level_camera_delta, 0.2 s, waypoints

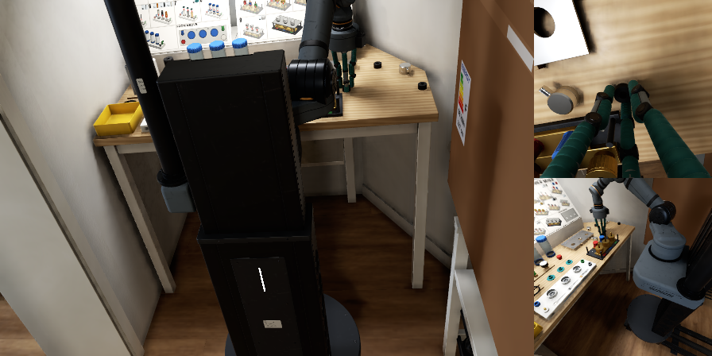R 144 791 1499, 0 100 0, 91 0 42, 26. Base. Camera 1632, -9 60 79, 99 15 0

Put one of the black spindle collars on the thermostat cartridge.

R500497500500500500496
